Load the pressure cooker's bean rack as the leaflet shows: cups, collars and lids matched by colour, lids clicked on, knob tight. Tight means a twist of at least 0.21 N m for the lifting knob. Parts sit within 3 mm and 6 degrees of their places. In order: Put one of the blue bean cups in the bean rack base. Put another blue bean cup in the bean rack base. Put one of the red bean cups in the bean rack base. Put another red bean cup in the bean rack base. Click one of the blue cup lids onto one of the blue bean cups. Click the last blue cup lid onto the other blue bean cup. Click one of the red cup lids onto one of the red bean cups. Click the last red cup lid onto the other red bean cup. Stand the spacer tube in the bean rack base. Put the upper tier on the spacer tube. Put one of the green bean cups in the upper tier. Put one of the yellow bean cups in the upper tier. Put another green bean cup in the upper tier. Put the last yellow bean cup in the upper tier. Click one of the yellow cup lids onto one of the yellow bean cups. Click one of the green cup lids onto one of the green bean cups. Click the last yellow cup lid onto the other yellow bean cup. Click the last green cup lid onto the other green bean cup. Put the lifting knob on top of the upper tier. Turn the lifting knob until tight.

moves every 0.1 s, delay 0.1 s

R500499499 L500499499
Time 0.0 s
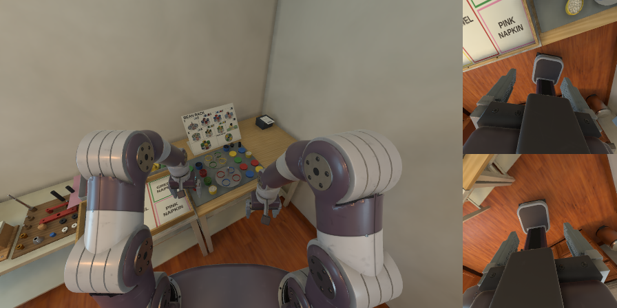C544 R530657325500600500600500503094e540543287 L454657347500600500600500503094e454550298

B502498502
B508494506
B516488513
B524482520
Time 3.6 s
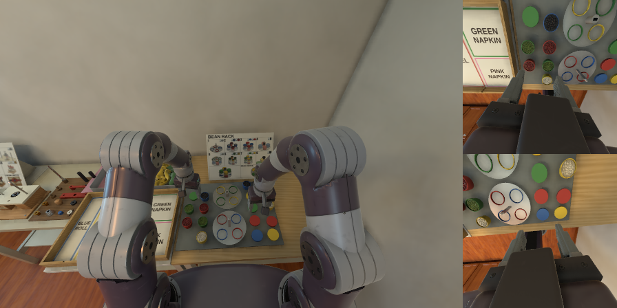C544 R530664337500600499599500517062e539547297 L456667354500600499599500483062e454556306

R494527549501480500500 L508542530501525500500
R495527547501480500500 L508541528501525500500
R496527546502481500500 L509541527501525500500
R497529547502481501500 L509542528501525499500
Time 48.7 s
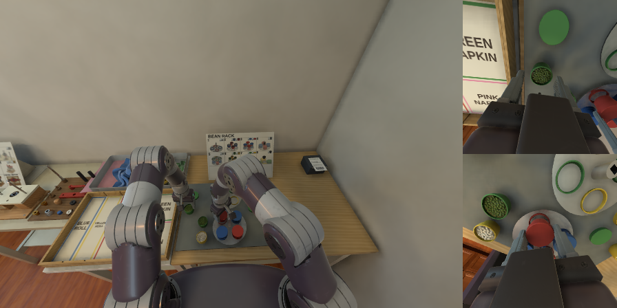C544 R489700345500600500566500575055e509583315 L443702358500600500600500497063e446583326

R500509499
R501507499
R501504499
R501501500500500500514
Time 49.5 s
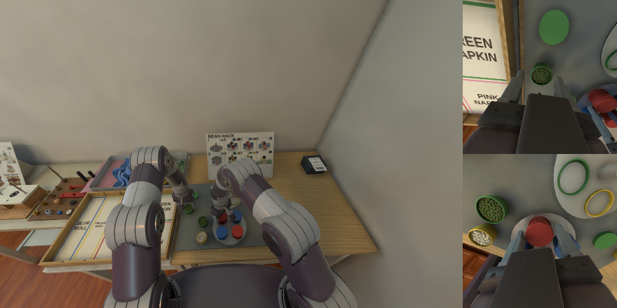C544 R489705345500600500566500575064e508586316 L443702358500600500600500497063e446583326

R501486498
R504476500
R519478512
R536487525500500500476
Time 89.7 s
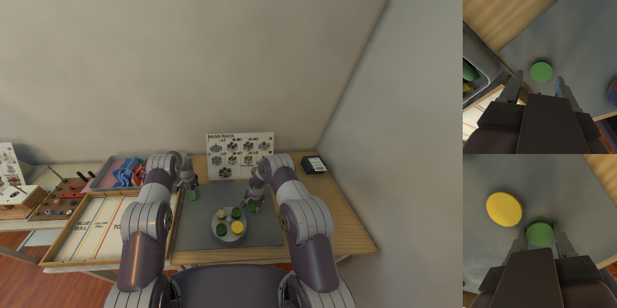C544 R531714362500600500580500440055e536595330 L445704381500600500574500433067e448597332

R500497499
R500486498
R499473496
R494460493
R488453489
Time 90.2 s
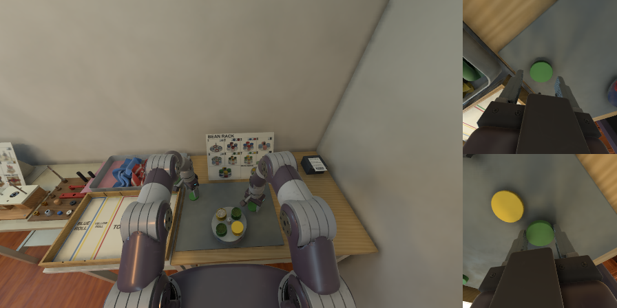C544 R531709362500600501580500440055e536590328 L445704381500600500574500433067e448597332

R480453484
R472459479
R464472474
R460486471
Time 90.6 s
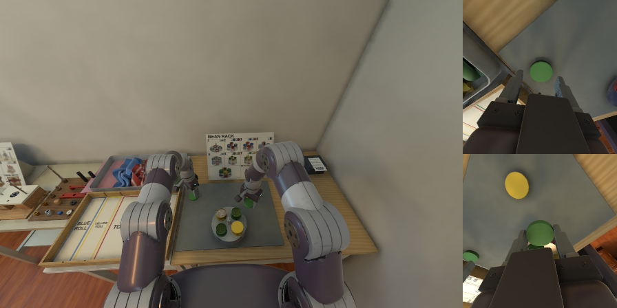C544 R523690356500600501580501440055e532574319 L445704382500600500574500433067e448597332

R465500475
R474508482
R487507490
hold
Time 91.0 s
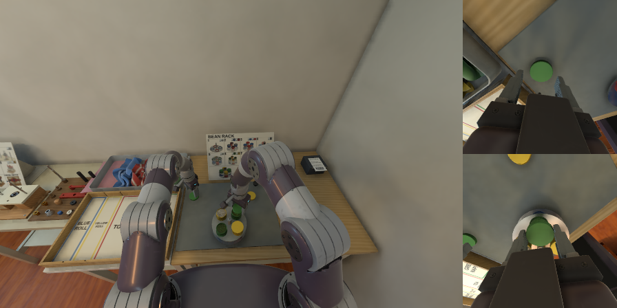C544 R509688347501600500580500440055e523571314 L445704382500600500574500433067e449597332

hold
hold
hold
hold
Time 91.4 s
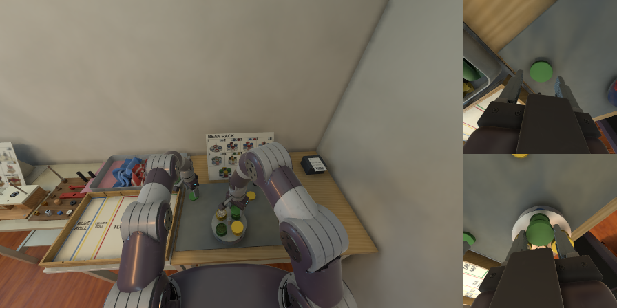C544 R508689346500600500580500440055e522571313 L445704382500600500574500433067e449597332

hold
R500499498
hold
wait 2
R501504500
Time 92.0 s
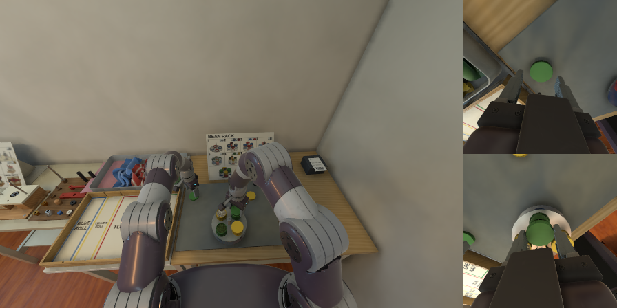C544 R508689346500600500580500440055e522571313 L445704382500600500574500433067e448597332

R501508500
R501509500
R501508499
R501509499
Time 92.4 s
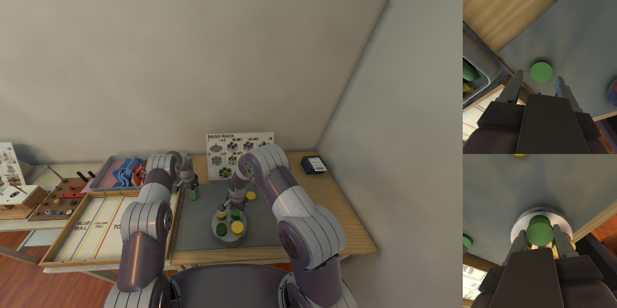C544 R508692346500600500580500440055e522573315 L445704382500600500574500433067e449597332

R501511499
R501510499
hold
R501494498
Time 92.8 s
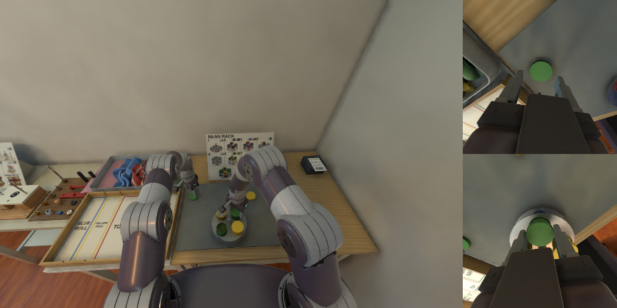C544 R508695347500600500580500441055e521576317 L445704382500600500574500433067e448597333

R501481497
R501481498
hold
R501497498
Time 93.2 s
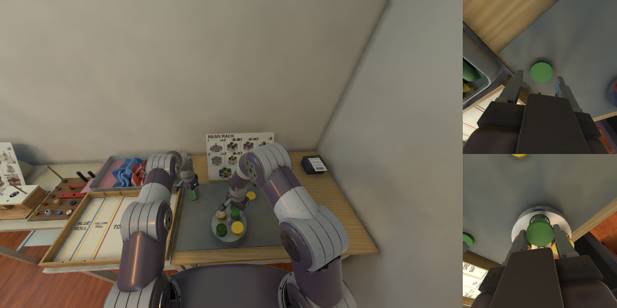C544 R508689345500600500580500440055e522572313 L445704382500600500574500433067e449597332

hold
R500499500
hold
hold
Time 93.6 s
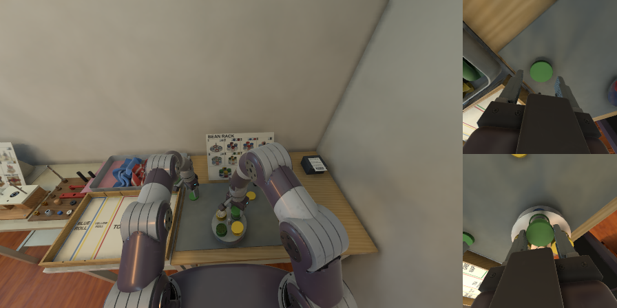C544 R508689346500600500580500440055e523571313 L445704382500600500574500433067e449597332

hold
R499504499
R498508499
R498509499
R499507500
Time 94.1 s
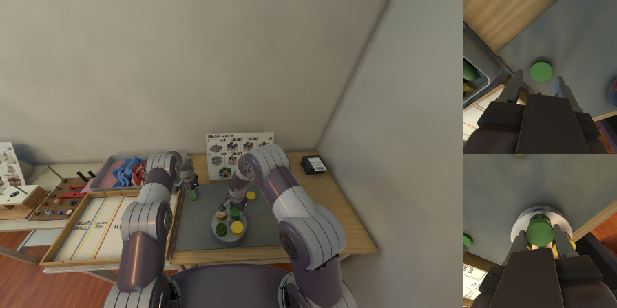C544 R507692346500600500580500440055e522573314 L445704382500600500574500433067e449597332

R500504499
R501502499500500500514
R501502498500500500509
hold
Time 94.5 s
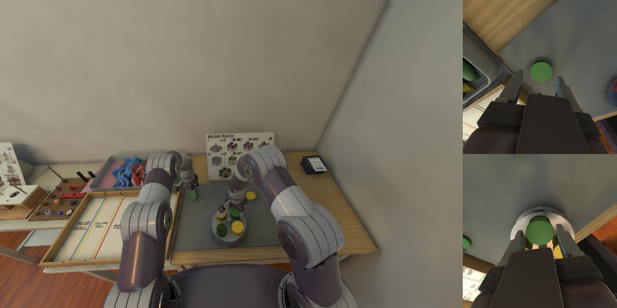C544 R507693346500600500580500440066e521575315 L445704382500600500574500433067e448597332

hold
R501497499
R502490500
R505484504500498500503
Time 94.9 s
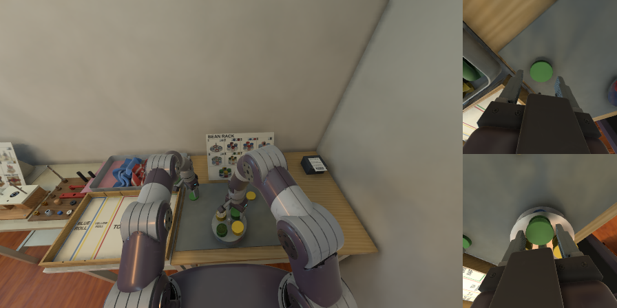C544 R507694346500600500580500440064e521575315 L445704382500600500574500433067e449597332

R511483515500485500500
R517487526500471500500
R521496531500465500500
R521504532500464500500
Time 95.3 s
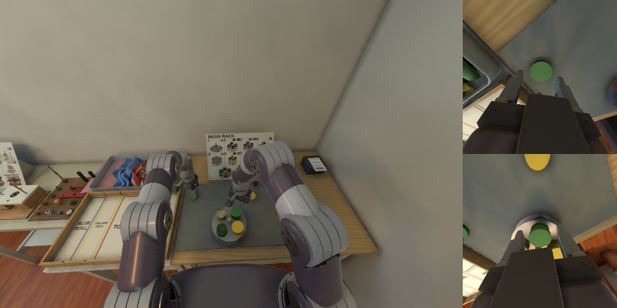C544 R511688352500600500591500459067e525572316 L445704382500600500574500433067e449597332

R521509531501464500500
R520512530501464500500
R520514529501463500500
R520516528501463500500
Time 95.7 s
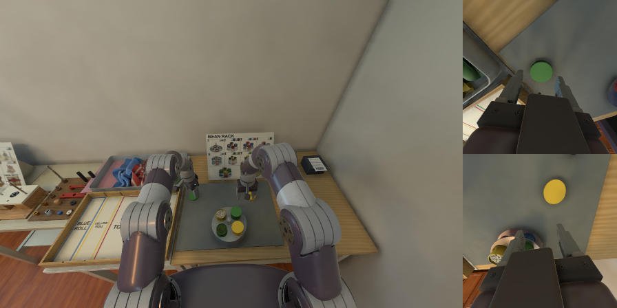C544 R521692367499600499598501518067e531579323 L445704382500600500574500433067e448597332

R520519528501464499500
R519521527501465499500
R514520521501471500500
R508517515501479500500
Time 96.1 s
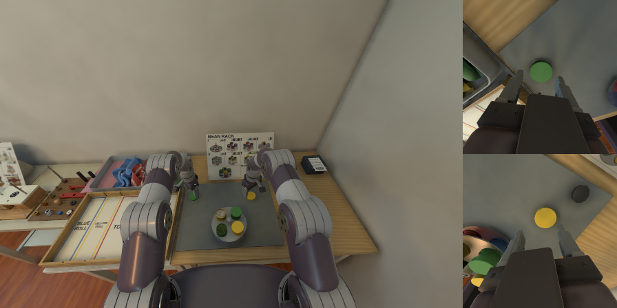C544 R528700379500600499576501564067e536591330 L445704381500600500574500433067e448597332

R503510507502489500500
hold
hold
R500499499500500500500
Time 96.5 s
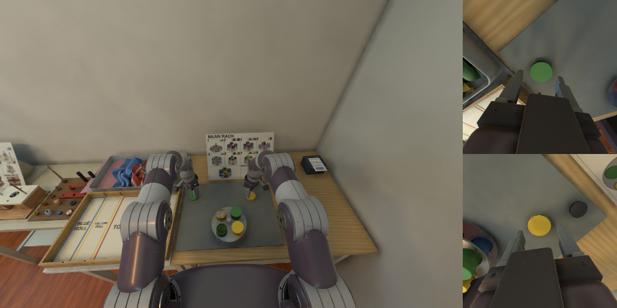C544 R530704382499600500567500575067e537597333 L445704381500600500574500433067e448597332

hold
hold
R501510498
R501520497
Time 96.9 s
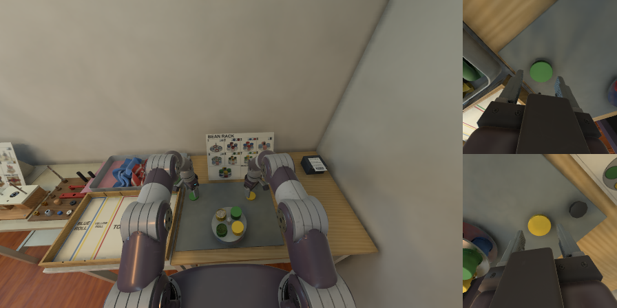C544 R530704382499600500566501575067e537597333 L445704381500600500574500433067e448597332

R501522497
R501516498
R500510498
R500505499
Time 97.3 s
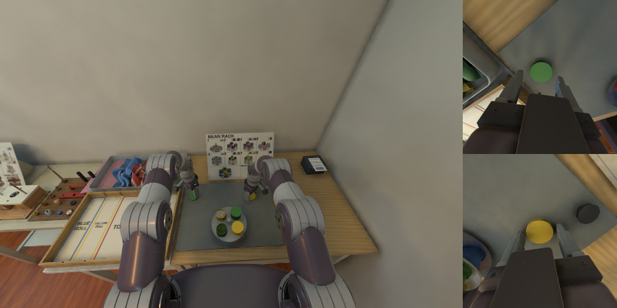C544 R530713381500600499566501575067e537604334 L445704381500600500574500433067e448597332

hold
hold
R500499499501500500478
hold
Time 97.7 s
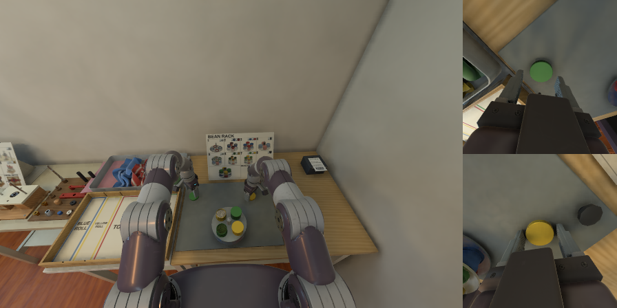C544 R530714381499600500567500575067e537605334 L445704381500600500574500433067e448597332

hold
hold
R500497499
R498486498
R495473495
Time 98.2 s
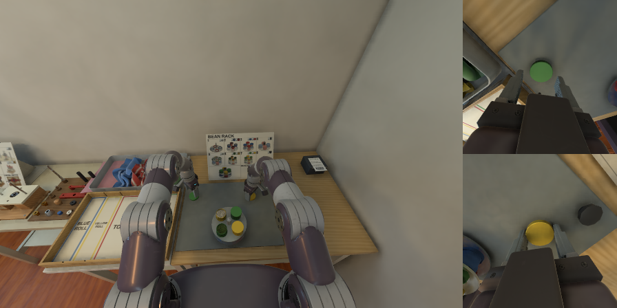C544 R530714381500600500566500575055e537604334 L445704381500600500574500433067e448597332

R487463487
R480459480
R473460475
R468465471
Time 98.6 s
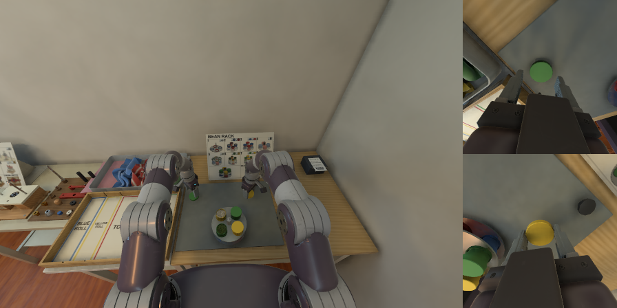C544 R525700377500600502567499575055e534591329 L445704381500600500574500433067e448597332

R465471469
R463475468498500500500
R462481466
R461487464
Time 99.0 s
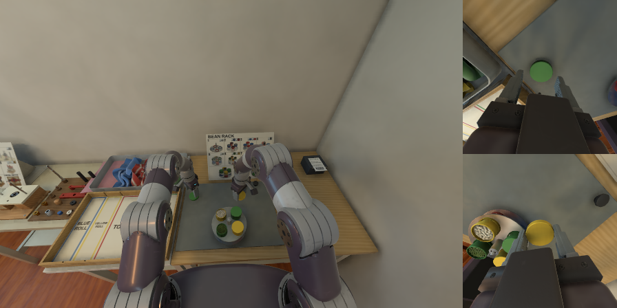C544 R510687365500600501567499575055e526577320 L445704382500600500574500433067e448597332

R460494462
R461501464
R469511472
R479517482
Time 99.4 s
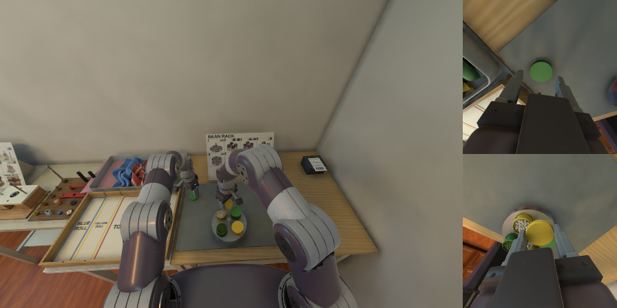C544 R496684352500600501567499575055e516572312 L445704382500600500574500433067e449597332

R490513491
hold
hold
hold
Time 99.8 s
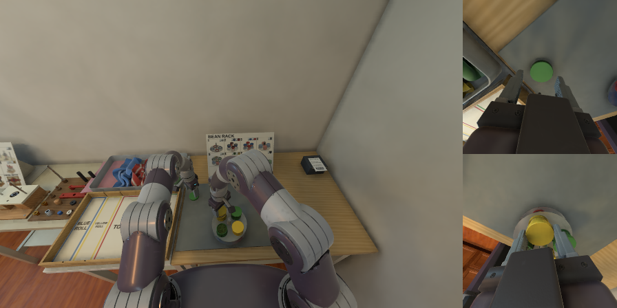C544 R488689345500600500567500575055e512576311 L445704382500600500574500433067e449597332

hold
hold
R501503497
R501507495
